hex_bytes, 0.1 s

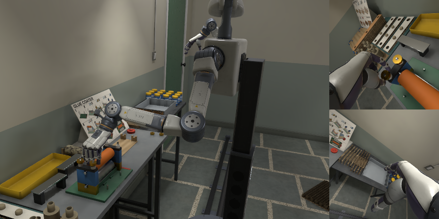R 209 186 1913, 0 100 0, -91 0 40, 96, tips 15 -12 123, 21 106 124, 4 106 125, -13 107 122, -28 104 102. L -269 541 977, 0 100 0, 66 0 75, 4, tips 0 -34 124, 29 -61 125, 6 -45 69, -10 -42 62, -22 -41 56. Base. Camera 701, 1 30 95, 100 -4 0

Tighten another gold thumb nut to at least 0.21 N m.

800800800800800800000800800800800800800800800800800800800800800800800800800800800800EE17FE8148017FC7E8802800800800800800800800800800800800800
